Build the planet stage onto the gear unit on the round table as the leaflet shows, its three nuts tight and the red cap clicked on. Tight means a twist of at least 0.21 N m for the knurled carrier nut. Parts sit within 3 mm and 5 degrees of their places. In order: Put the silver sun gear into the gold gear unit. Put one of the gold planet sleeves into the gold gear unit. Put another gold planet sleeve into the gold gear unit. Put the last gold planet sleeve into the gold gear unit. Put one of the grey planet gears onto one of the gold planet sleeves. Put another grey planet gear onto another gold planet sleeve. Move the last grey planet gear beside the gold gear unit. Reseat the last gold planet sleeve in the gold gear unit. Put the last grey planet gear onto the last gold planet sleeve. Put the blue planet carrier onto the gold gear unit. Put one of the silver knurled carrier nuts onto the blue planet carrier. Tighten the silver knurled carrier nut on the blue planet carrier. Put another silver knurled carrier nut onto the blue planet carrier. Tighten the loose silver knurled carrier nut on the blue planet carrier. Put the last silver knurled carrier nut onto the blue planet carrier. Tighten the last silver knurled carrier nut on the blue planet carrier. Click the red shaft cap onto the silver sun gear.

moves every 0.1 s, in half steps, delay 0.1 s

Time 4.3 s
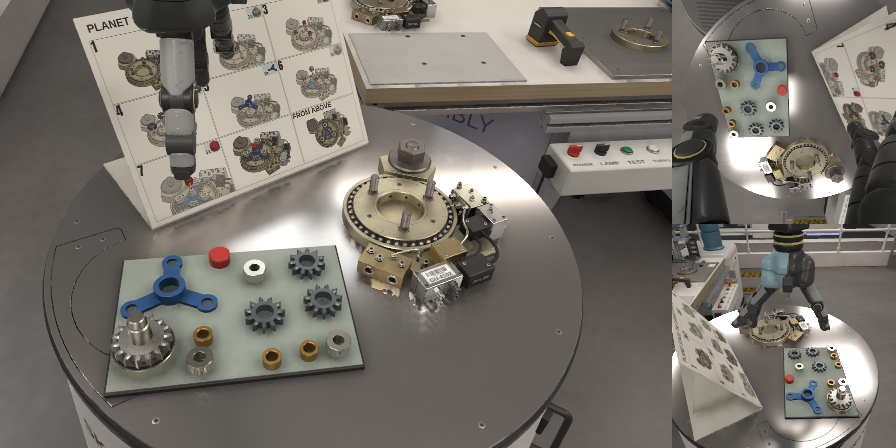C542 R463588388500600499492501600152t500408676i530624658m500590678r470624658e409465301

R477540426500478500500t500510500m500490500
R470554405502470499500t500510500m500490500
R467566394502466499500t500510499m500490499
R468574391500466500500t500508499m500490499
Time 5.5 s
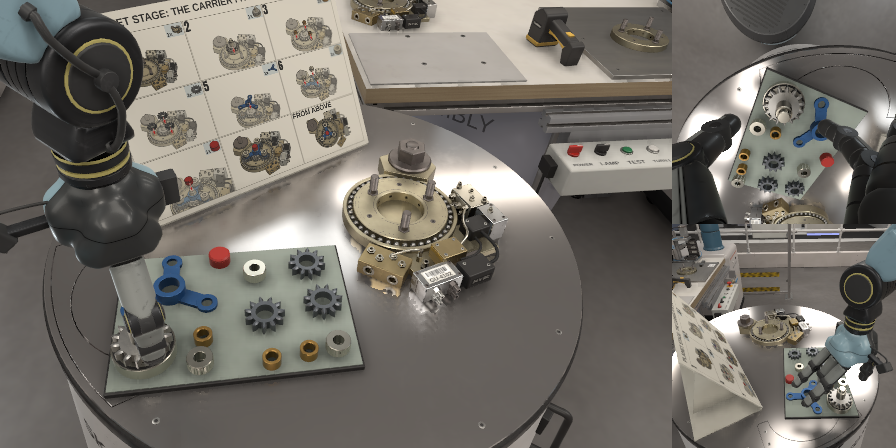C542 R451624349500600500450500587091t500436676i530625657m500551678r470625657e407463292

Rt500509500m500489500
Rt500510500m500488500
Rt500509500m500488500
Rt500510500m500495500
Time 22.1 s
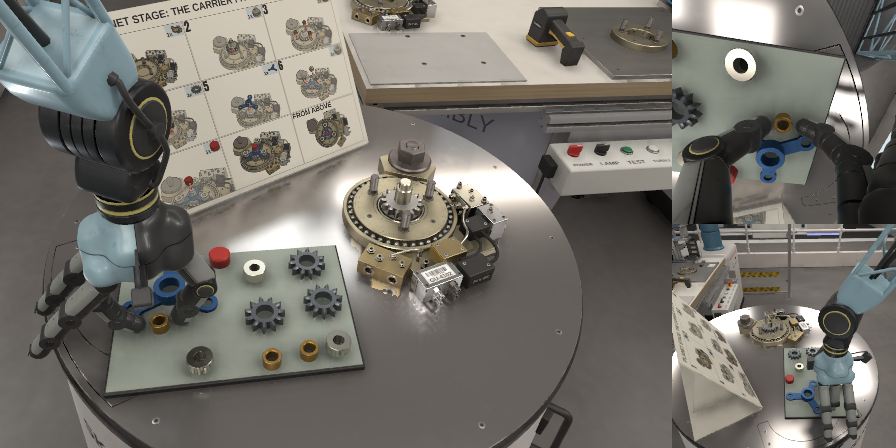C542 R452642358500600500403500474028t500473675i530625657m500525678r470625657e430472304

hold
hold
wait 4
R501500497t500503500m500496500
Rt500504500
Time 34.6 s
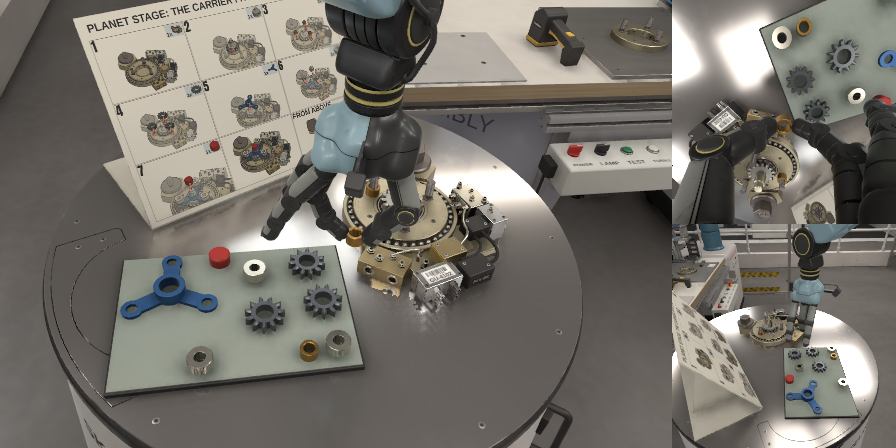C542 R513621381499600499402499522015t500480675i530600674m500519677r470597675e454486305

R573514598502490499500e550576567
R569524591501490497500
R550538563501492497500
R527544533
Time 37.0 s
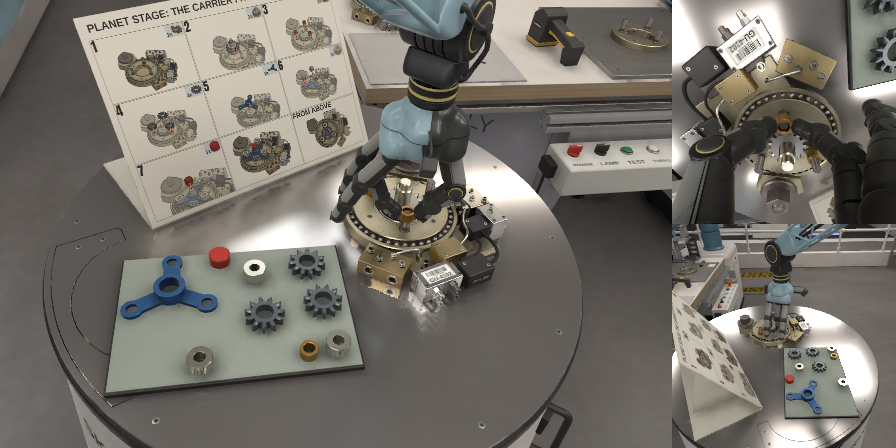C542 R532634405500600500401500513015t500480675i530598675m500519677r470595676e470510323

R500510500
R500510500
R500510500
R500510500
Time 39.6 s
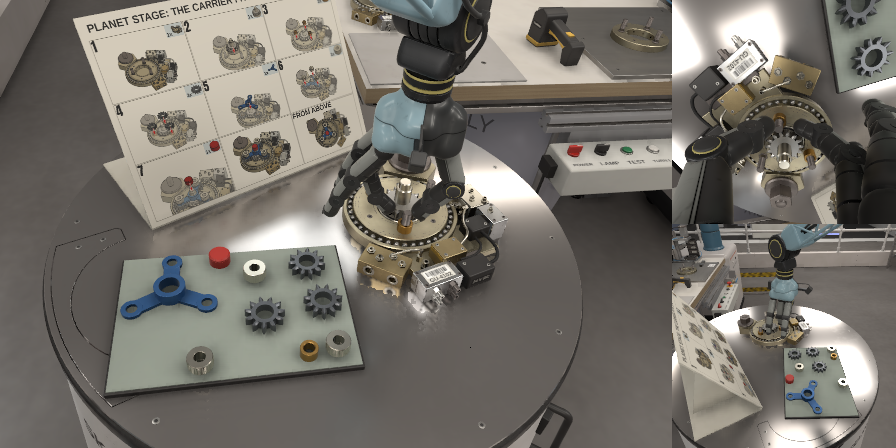C542 R528627399500600500403500523022t500477674i530598675m500522677r470595676e465501318

R434494390499548503500t500498501i500516490r500517490
R432500389499548503500t500498501i500515489r500515490
R432504389499548503500i500511491r500513491
R434510390498548501500i500508493m500501500r500510493
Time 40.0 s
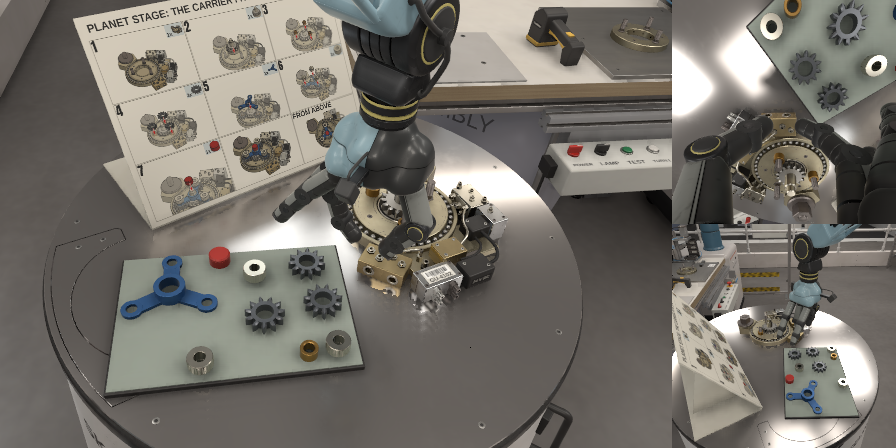C542 R514625377501600501416500553026t500475675i530616664m500524678r470613666e453485306

R437522395498546501500i500505496r500506495
R440532403499542503500
R459544431499528503500i500501499r500502498e481488493
R479548461498514501500r500504496e502504511
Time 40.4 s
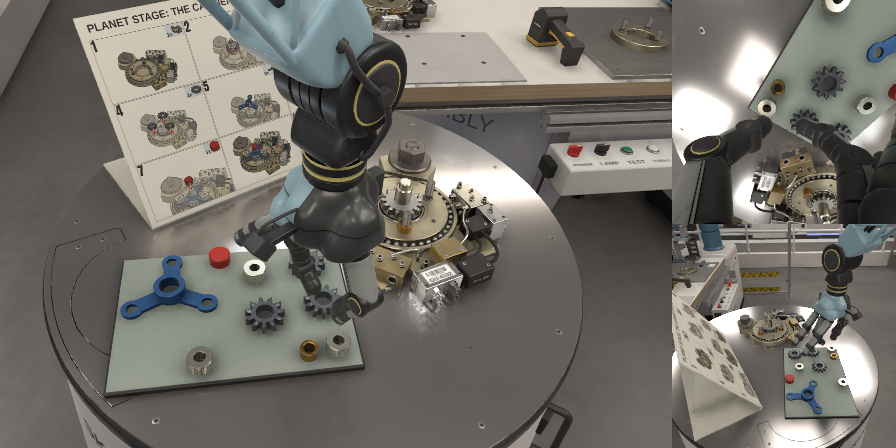C542 R501629356501600501437500578027t500474676i530625657m500524678r470622660e442476298

R492534488498506501500
R499514498
Rr500503497
hold
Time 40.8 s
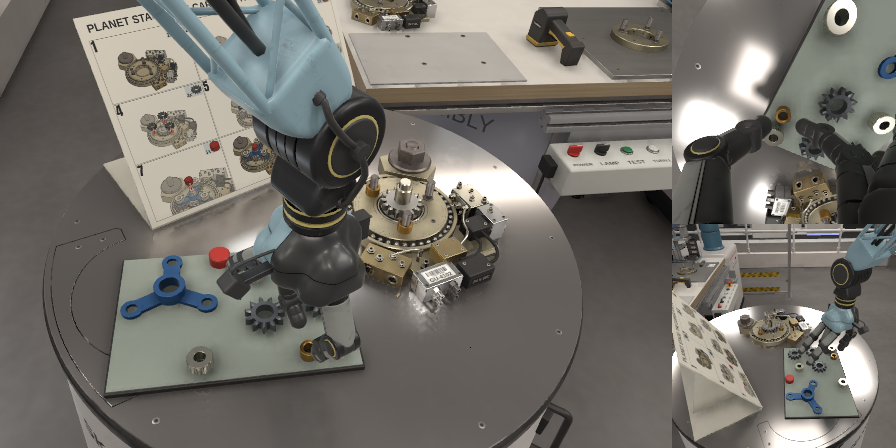C542 R498635351500600501443500582028t500474676i530624657m500524678r470622660e443477300

R500502500
R500510500r500503497
R498520501
R499528503
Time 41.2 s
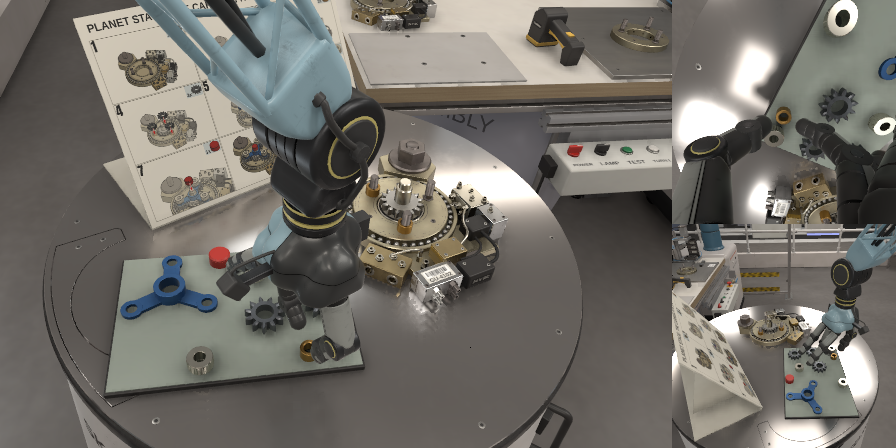C542 R498636351500600500443500582028t500474676i530624657m500524678r470620661e443477300

R500526500r500503497
R501520497
R499514498500498500500r500503497
Rr500503497
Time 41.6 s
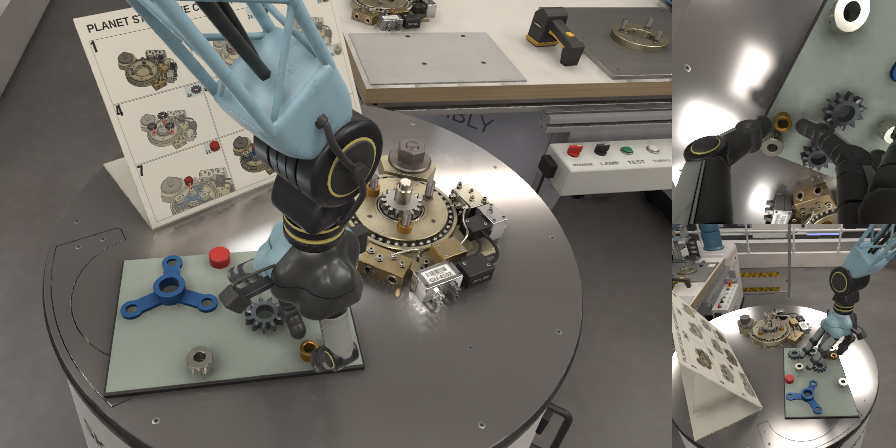C542 R498641351500600500443500582028t500474676i530624657m500524678r470619662e446480302

Rr500506494
R500500500
hold
Rt500502500m500499500
Rt500505500m500496501
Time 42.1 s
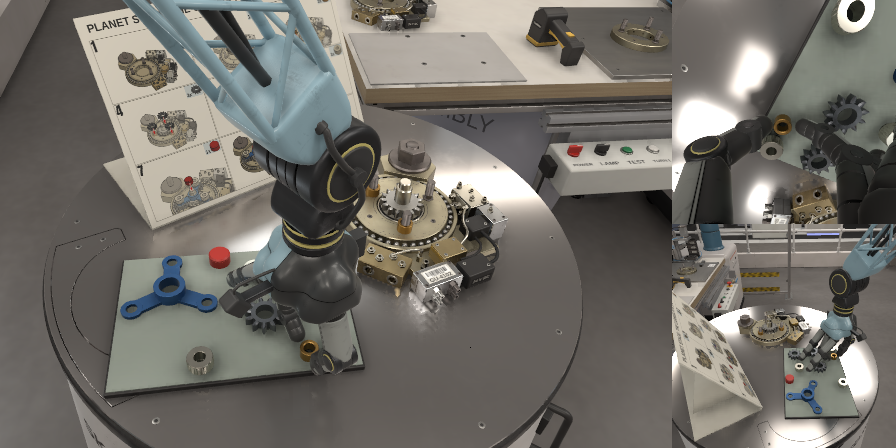C542 R498642351500600500442500582027t500474676i530624657m500524678r470619662e447480302

R502502499
Rt500500499m500495500
Rt500500499m500494499
Rt500507498i500499501m500491497r500505495
Rt500518494i500495504m500476490r500502498
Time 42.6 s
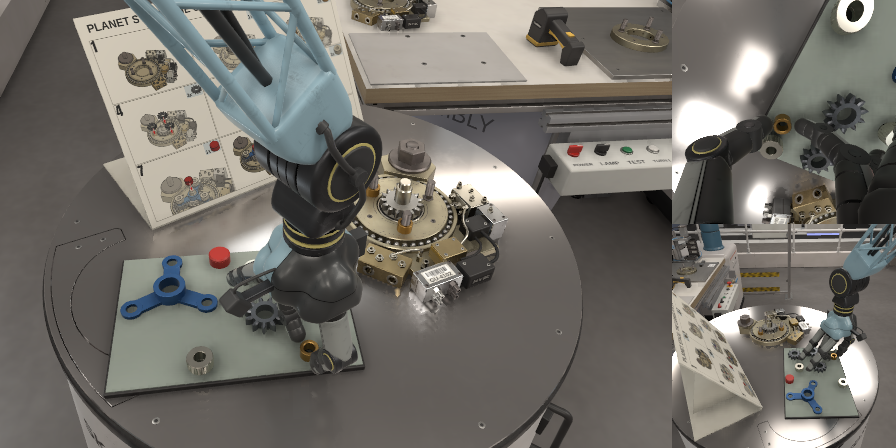C542 R498642351500600501442499582026t500474676i530624657m500523679r470619662e447480302

R500502500t500516495i500493506m500482492r500499500
R498496501t500516494i500492506m500483493r500499501
R497474502500500500500i500493506m500483493r500499500
R500448507t500517494i500492505m500482493r500501499
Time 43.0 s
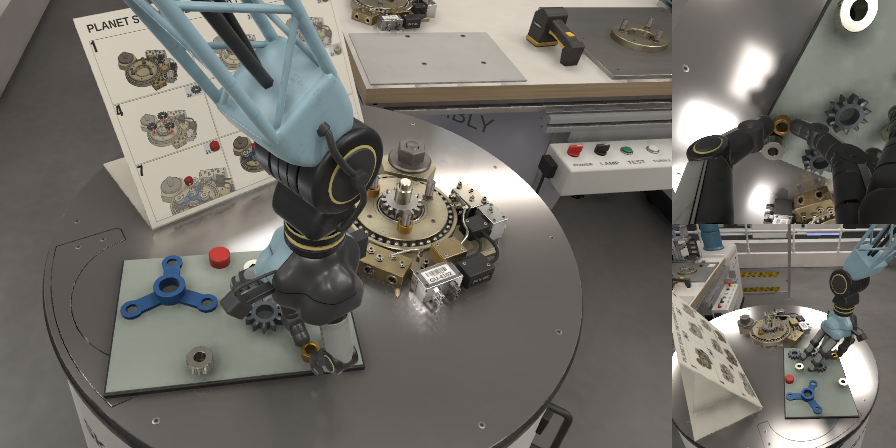C542 R498642350500600500443500582017t500476676i530618662m500517676r470614666e447480302

R515426526500498500500i500493505m500480491
R533422553500494500500t500516494i500492505m500478490r500494504
R550436582500492500500t500517494i500494504m500476490
R559454598500492500500i500495503m500475489r500493504
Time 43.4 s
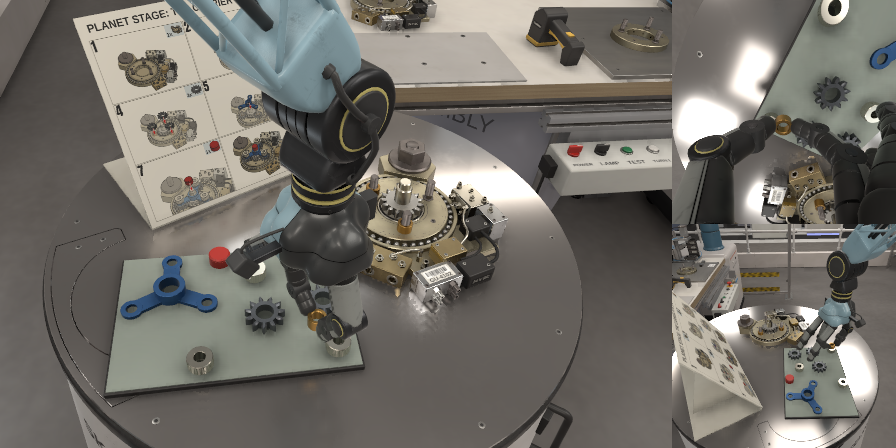C542 R501629356500600500441500581016t500478675i530609668m500518677r470614666e442477300

R563470605500490500500t500518493i500495503m500474488r500494503
R564478606500490500500i500496502m500473487r500494504
R564484609500490500500t500519492i500495502m500472486r500493504
R564490609500490500500t500520492i500495502m500471486r500493504e542560563
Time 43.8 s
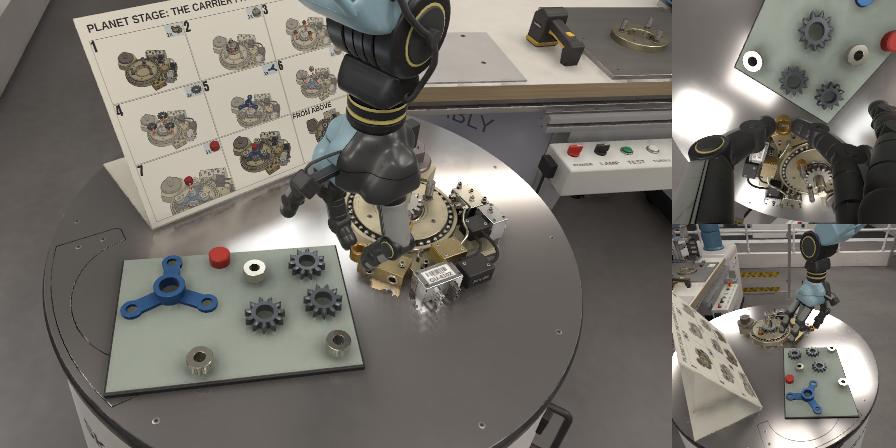C542 R514622376500600500436500577016t500479675i530603672m500518677r470605671e449484308

R565494608502488499500t500520491i500496502m500470485
R565498608502488499500i500496502r500495502
R564502606501490497500
R564508606501490497500
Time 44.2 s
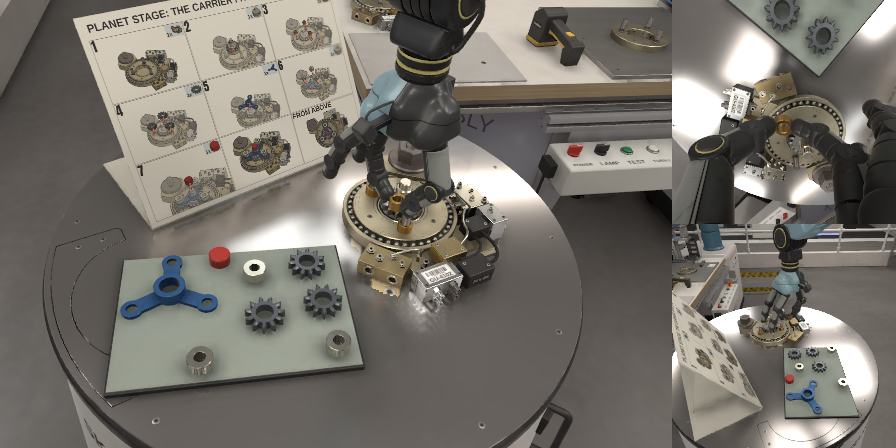C542 R527620398499600500430500571016t500479675i530598674m500518677r470598675e459498321

R561514601502490499500t500520492i500498501r500498501
R557520592502490499500
R543532568
R523544542502496496500
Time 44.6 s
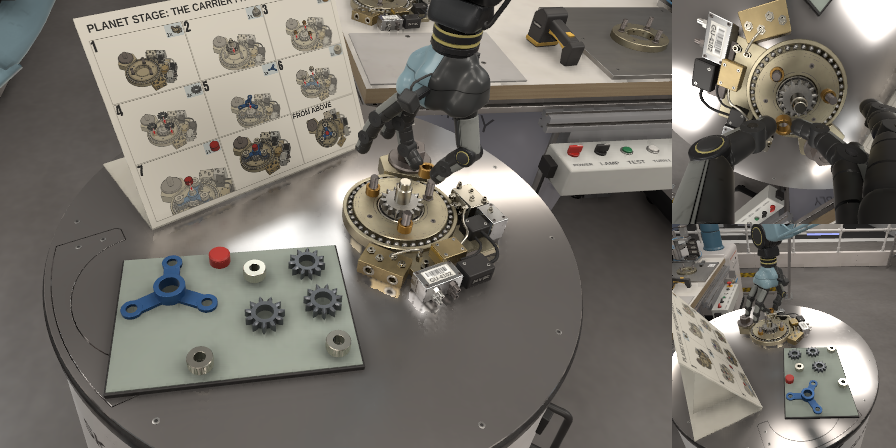C542 R539623419499600499425500566016t500479675i530595676m500518677r470595676e468519335

R508534516
R504514502
hold
hold
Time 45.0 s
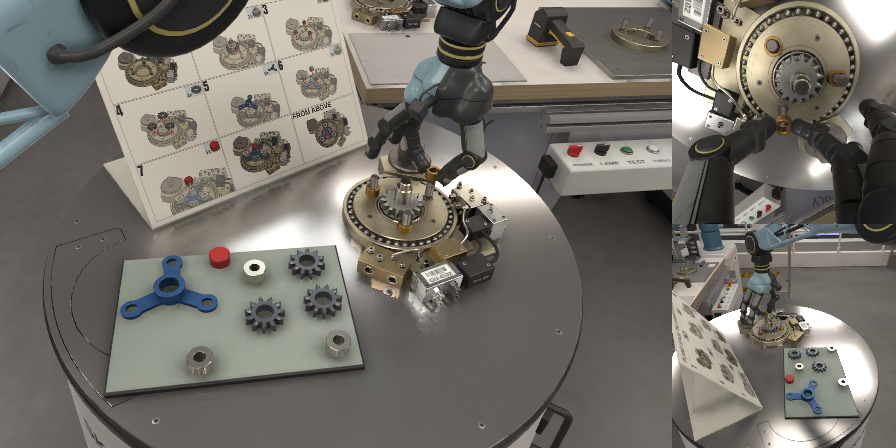C542 R542629425500600500424500565016t500479675i530595676m500518677r470595676e470527340

Ri500505498r500505498
Ri500515492r500516491
Ri500516491r500516491
Ri500515490r500515490
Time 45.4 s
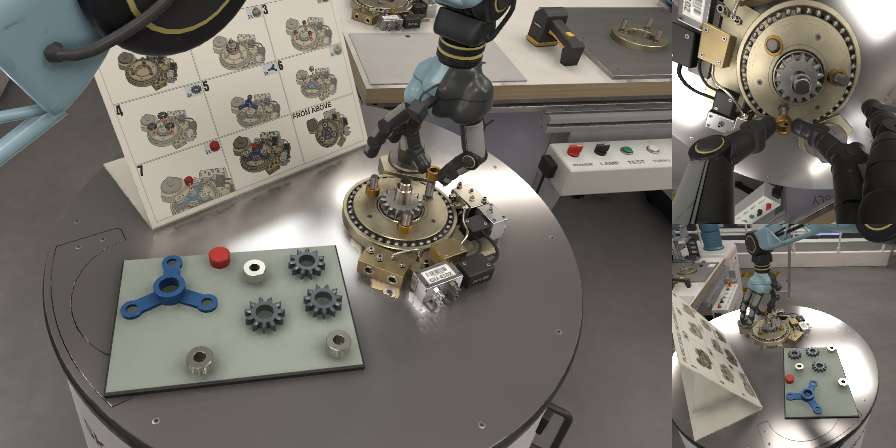C542 R543629425500600500424500565016t500479675i530600673m500518677r470600674e470527339

Ri500515489r500515489
Ri500512491r500513490
hold
Ri500505496r500506496
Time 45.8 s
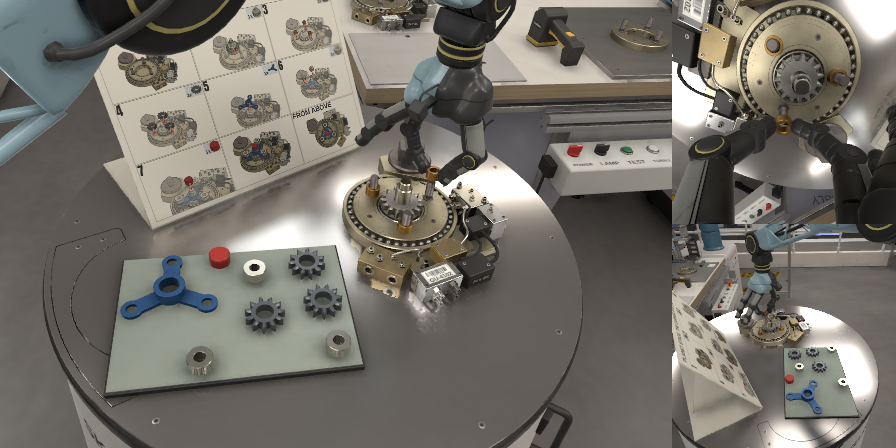C542 R543629425500600500424500565016t500479675i530620661m500518677r470620661e470527339

Ri500504496r500504497
hold
hold
R499500498
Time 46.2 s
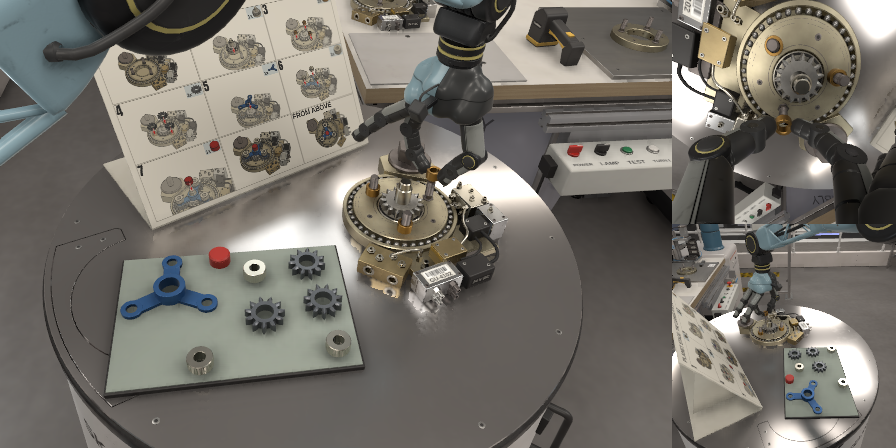C542 R543629425500600500424500565016t500479675i530625656m500518677r470627655e470527339

R499502498
R498504497
R499506498
R499506498
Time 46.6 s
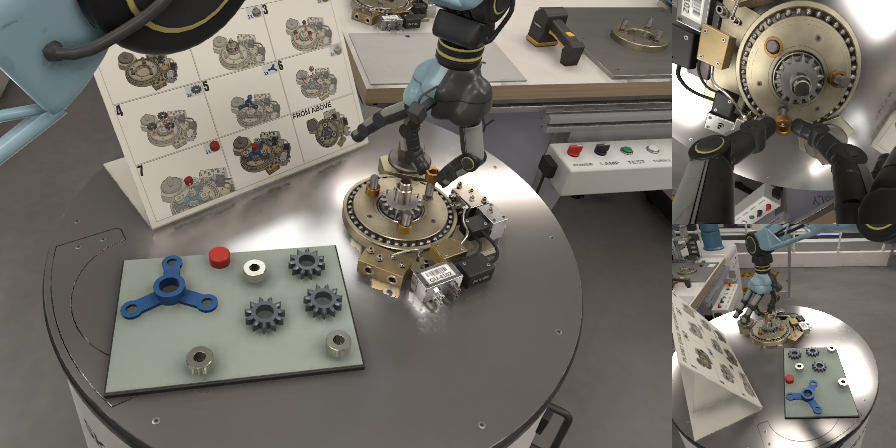C542 R542630424500600500424500565016t500479675i530625655m500518677r470626655e470527339

R500506500
R500506500
R502506499
R502506499
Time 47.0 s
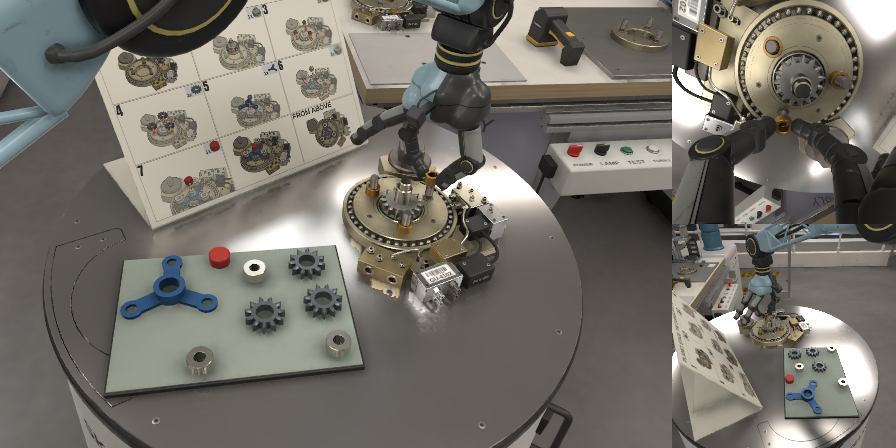C542 R542631424500600500424500565016t500479675i530625655m500518677r470626655e470527339

R500508500
R500508500
R499510498
R500510500
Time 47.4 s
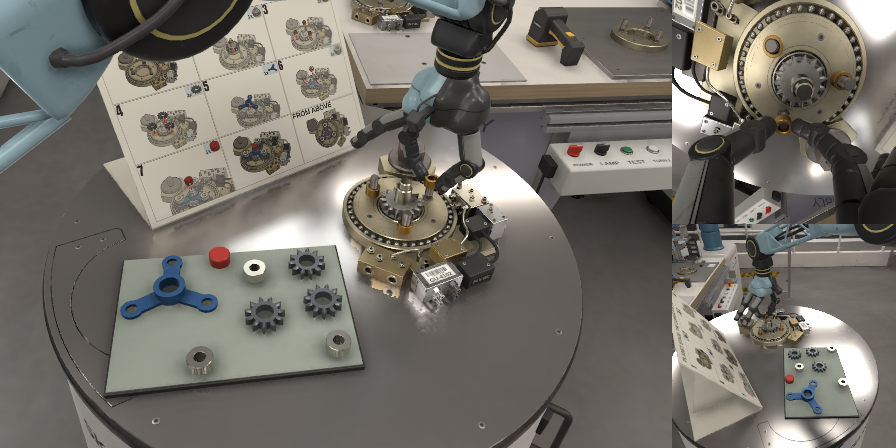C542 R542633424500600500424500565016t500479675i530625655m500518677r470626655e471528340

R500510500
R500508500
R499510498
R500510500
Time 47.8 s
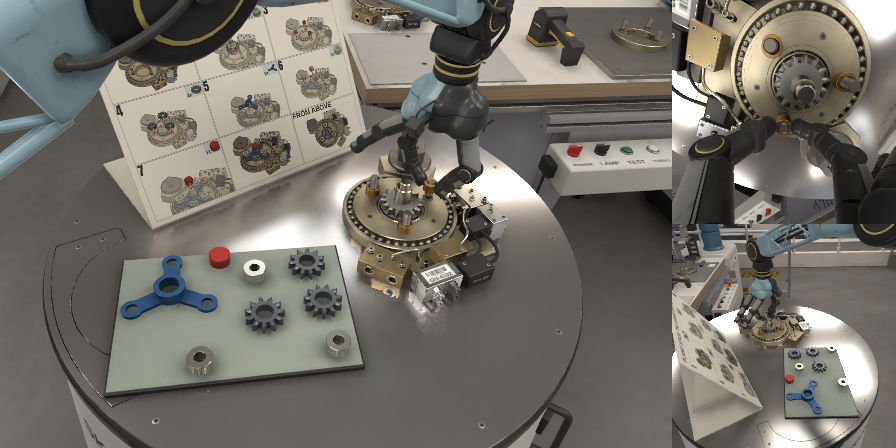C542 R542635424500600500424500565016t500479675i530625655m500518677r470626655e471529340

R500510500
R500510500
R499510498
R500510500
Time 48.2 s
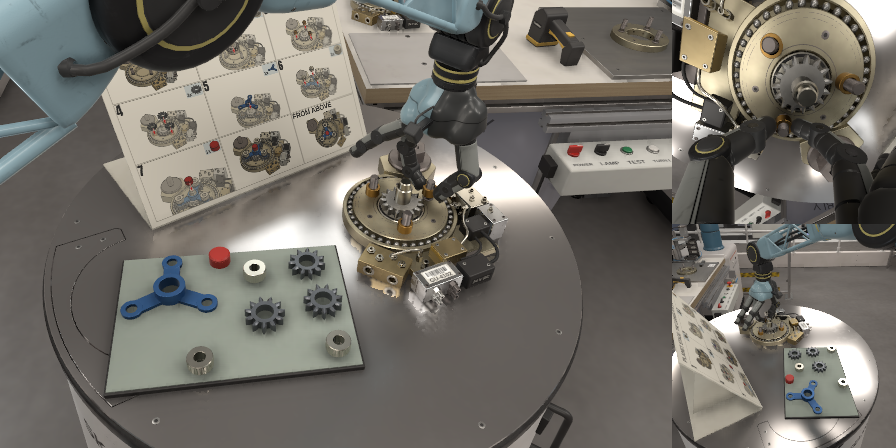C542 R542638424500600500424500565016t500479675i530625655m500518677r470626655e472530340

R500510500
R500510500
R500510500
R500500500i500499501
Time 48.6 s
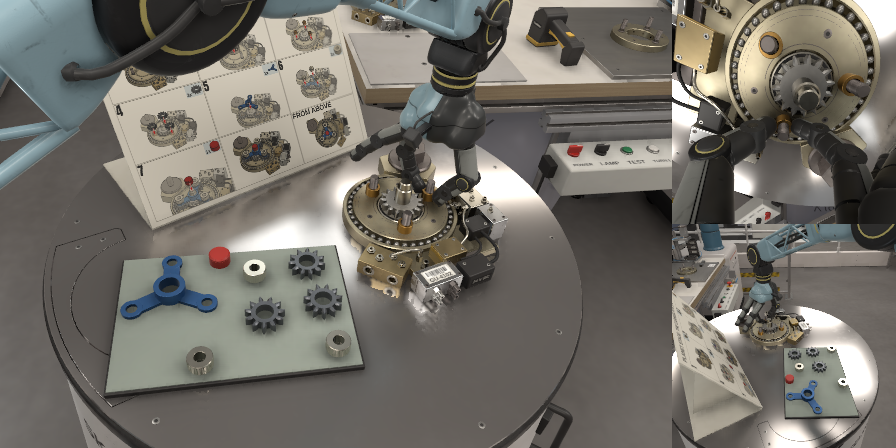C542 R542639424501600500424500565016t500479675i530625655m500518677r470626655e472530340

hold
hold
hold
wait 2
R499498498t500515494m500477489
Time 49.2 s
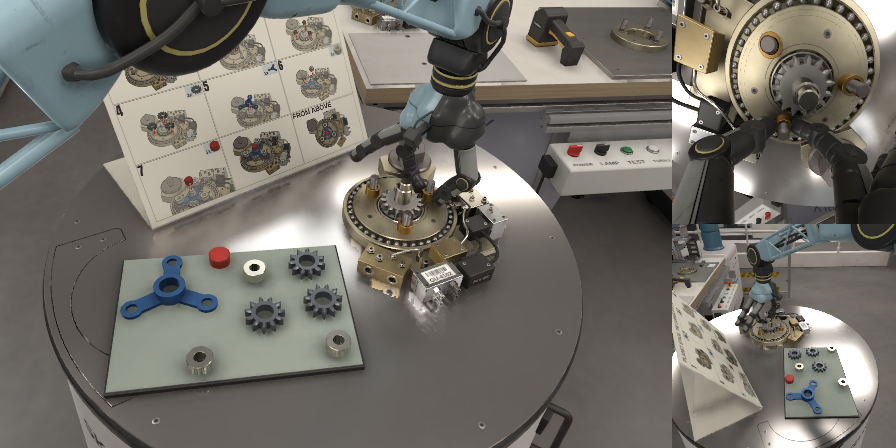C542 R542639424500600500424500565016t500479675i530625656m500518677r470626655e472530340

R499496498t500505498m500492497
R500494500t500499500m500500501
R500488500m500501500
R500464500t500499500
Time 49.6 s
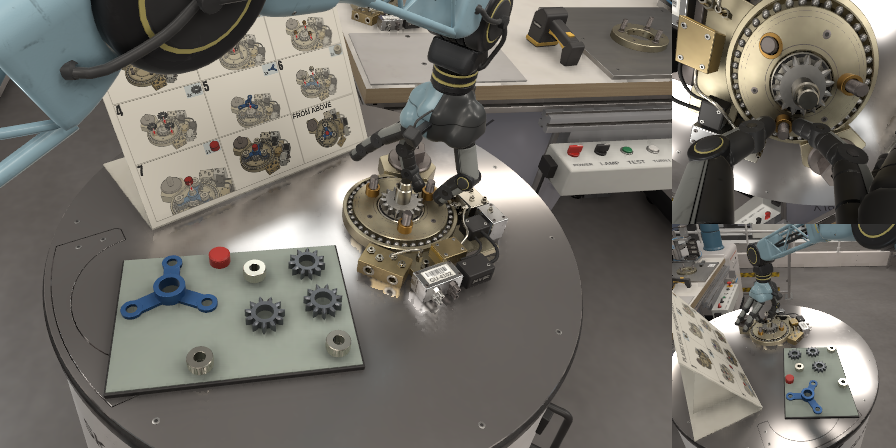C542 R542638424500600500424500565019t500477675i530624656m500520678r470626655e472530340

R495436496500498500500m500500499
R478412481500490500500t500498499m500502499
R457408464500480500500t500493500m500507500
R433426446500470500500t500489500m500512500r500499501
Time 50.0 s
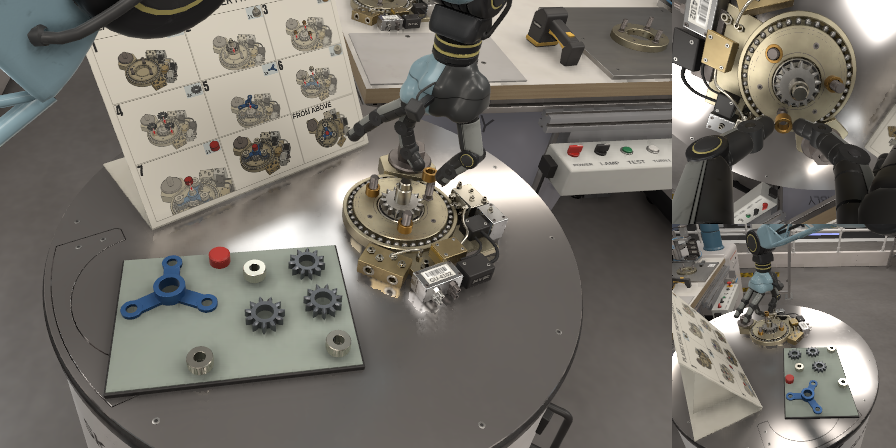C542 R540625422501600500421500562022t500476675i530624656m500521677r470626655e469523338

R415454434498462501500t500487501m500513501
R403480423498456501500t500488501m500512501
R397494418498452501500t500492500i500500501r500499501
R393506416499450503500
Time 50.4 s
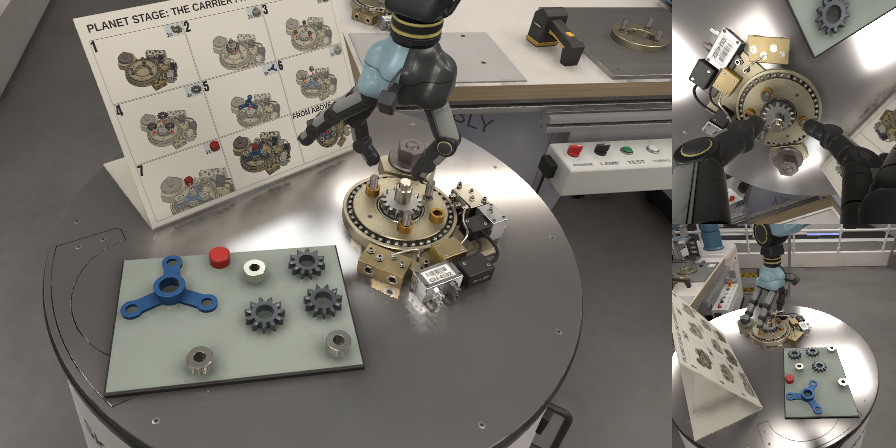C542 R522617409501600501407501538050t500463676i530625656m500536678r470625656e461502324

R393518416498450504500t500498500
R402540422497454502500i500499501
R410562430498458501500
R437576453499470503500
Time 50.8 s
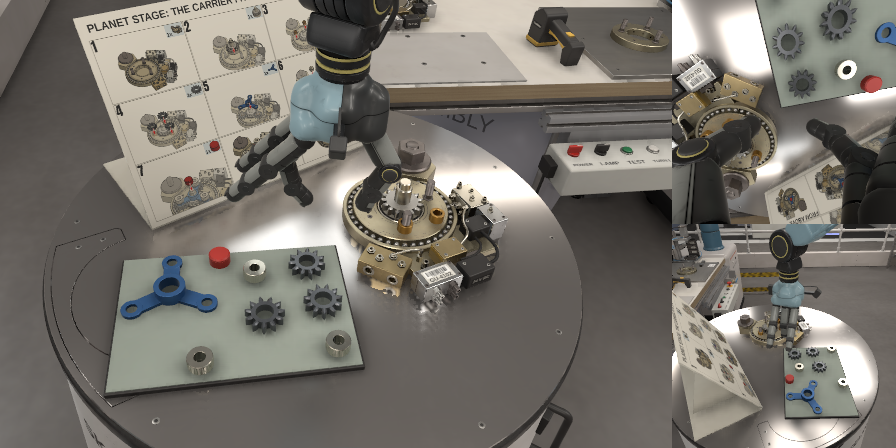C542 R502622392501600500400501505055t500460676i530625657m500538678r470625657e453487311

R472578476
R494554494
R498526501498500501500
hold
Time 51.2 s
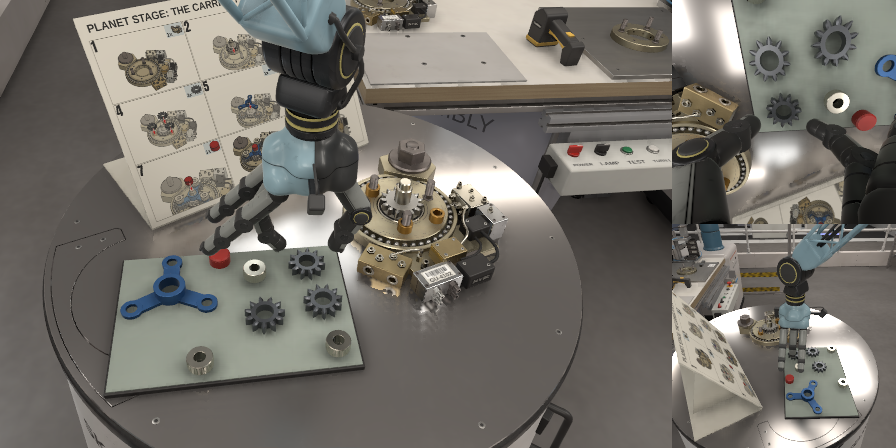C542 R496635388500600500400500495055t500460676i530625657m500538678r470625657e455489310

R499498498
R502500499
R501508497500502500500
R501520497500506500500
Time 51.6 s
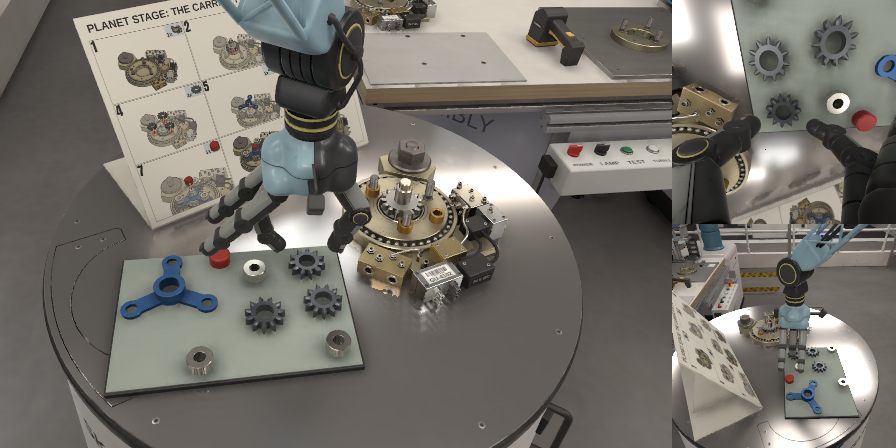C542 R496635388500600500400500495055t500460676i530625657m500538678r470625657e455489310

R501528497
R502528499e504510514
R500520500
R500514500
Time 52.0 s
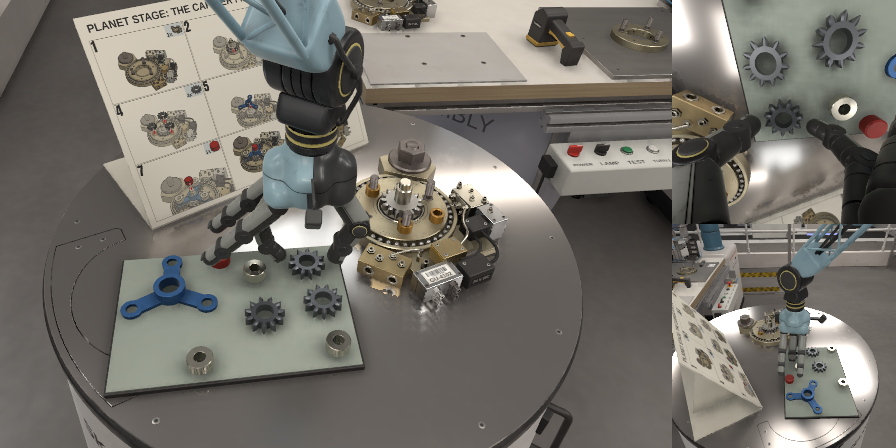C542 R496640387500600500400500498055t500460676i530625657m500538678r470625657e456491312

R501510497
hold
hold
hold
R500502500t500501500m500499500
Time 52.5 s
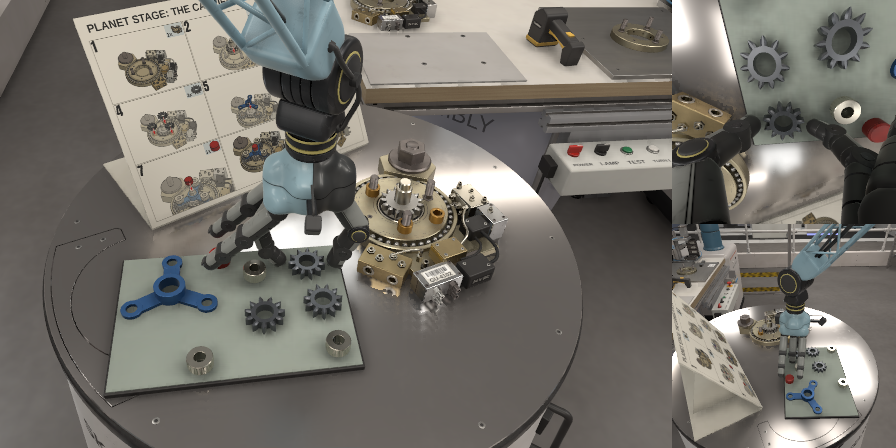C542 R496642387500600500400500498055t500460676i530625657m500538678r470625657e457492313

R498502501501500502500t500504500m500496500
Rt500505500m500495500
Rt500505500m500495500
R500502500t500505500m500495500
Rt500505500m500495500
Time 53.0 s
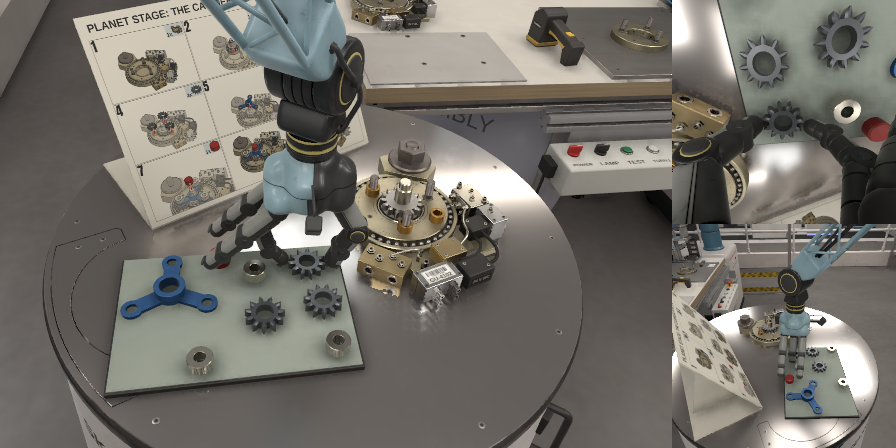C542 R496642388499600500400499498047t500463676i530625657m500534678r470625657e457492313

Rt500505500m500495500
Rt500510497i500498501m500486496r500498501
R499504498t500519494i500495505m500473490r500495505
Rt500523492i500493506m500468487r500493506
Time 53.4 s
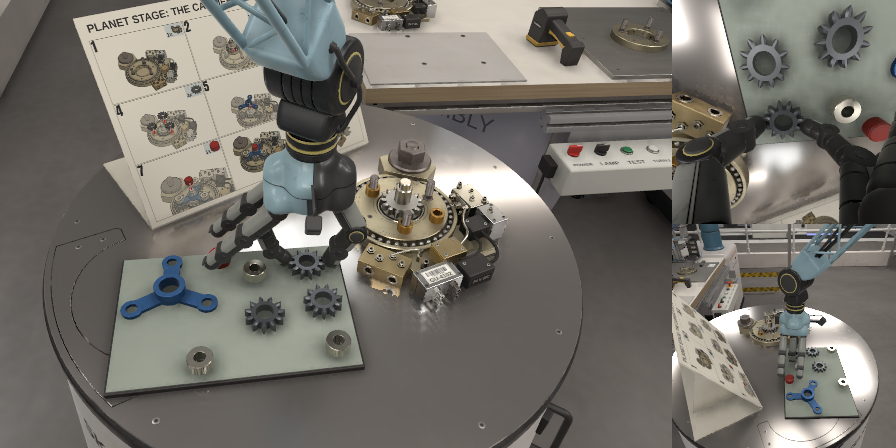C542 R496642388500600500400500498040t500466676i530623658m500529678r470623658e457492313

R499500498t500520494i500492506m500472490r500492506
R499498498t500520494i500492506r500492506
R500494500t500519495i500492506m500473491r500492506
R500490500t500518495i500492505m500474491r500492505
